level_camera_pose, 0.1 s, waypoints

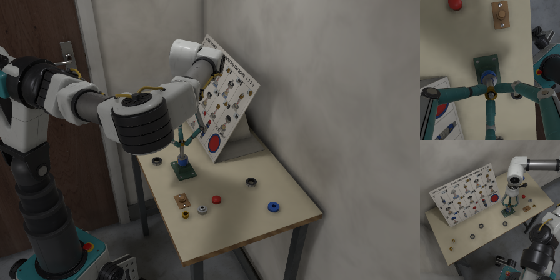R -81 758 970, -7 100 3, -96 -7 28, 15, tips 0 -12 198, 12 7 199, -13 8 199. Base. Camera 875, 0 61 79, 100 0 0
R480689493493600503404493528015t500500500i500500500m500500500 B500500500

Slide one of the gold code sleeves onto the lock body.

R480690493494600503404493527000t500511496i478490491m521491491
